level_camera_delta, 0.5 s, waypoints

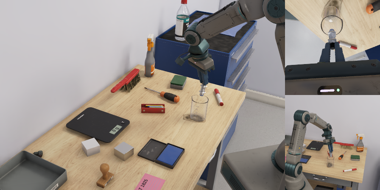R 266 642 1197, 27 95 15, -48 0 88, 11. Camera 821, 1 51 86, 100 -2 0

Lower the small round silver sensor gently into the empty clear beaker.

R499565501500500500489
